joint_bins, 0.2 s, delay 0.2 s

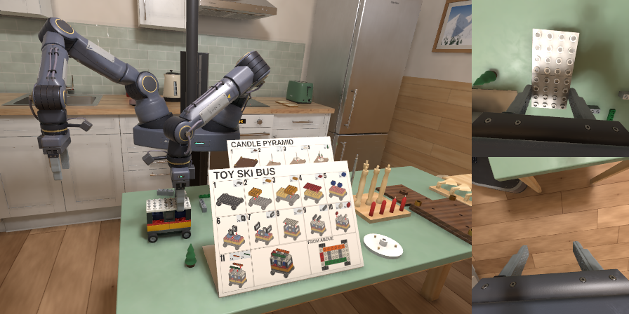R joints 39 45 34 92 -54 57 -85, 491 -338 926, 0 0 -100, 97 26 0, 78. L joints 0 70 26 75 -55 58 -25, 547 33 868, 0 0 -100, -97 -25 0, 63. Torso joints 595. Base. Camera 1308 158 1298, -94 5 -34, 3 100 6

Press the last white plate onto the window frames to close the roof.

128 128 128 128 128 128 128 180 128 128 128 127 128 128 128 123 128 128 128 128
